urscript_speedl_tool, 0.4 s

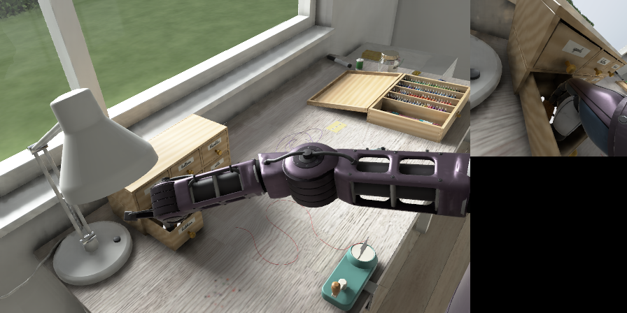R -194 629 589, -12 99 -2, -5 1 100, 16, tips 15 19 91, 14 58 92, 5 38 53, -8 37 47, -19 35 42. Camera 641, -4 59 81, 100 8 0

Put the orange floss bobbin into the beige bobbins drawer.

speedl(in_tool([-0.001, -0.004, -0.056, -0.02, -0.01, 0.00]), a=5)
rq_move(186)
set_thumb([0.000, -0.005, 0.000])
set_index([0.000, 0.007, 0.000])
set_middle([0.000, -0.003, 0.008])
set_ring([0.001, -0.005, 0.004])
set_little([0.002, -0.003, 0.005])
